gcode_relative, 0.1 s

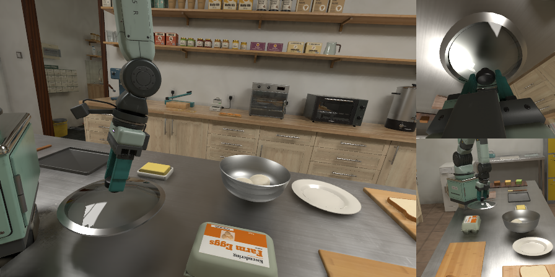R 243 -75 125, -26 0 -97, 0 -100 0, 43. Camera 177 -503 353, 56 78 -29, 83 -56 8

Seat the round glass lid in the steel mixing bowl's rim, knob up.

G91 G1 X5.3 Y-0.5 Z6.2 A0.0 B0.0 C0.0 S33.6
